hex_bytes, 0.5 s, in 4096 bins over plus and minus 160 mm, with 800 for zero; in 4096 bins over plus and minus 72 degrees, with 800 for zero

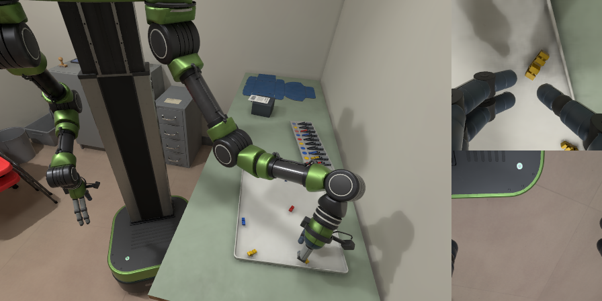R -565 824 620, 7 99 -13, 33 -15 -93, 126, tips 0 -75 146, 12 74 147, -12 74 147. L 241 612 344, -5 99 15, -54 10 -84, 19, tips 0 18 145, 12 -18 146, -12 -18 146. Base. Camera 1476, 2 62 79, 100 -3 0

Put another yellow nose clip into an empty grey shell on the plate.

8008008008008008000008008008008008008008008008008168118E7800800800E858007FF80C80080C80480080C804800800800
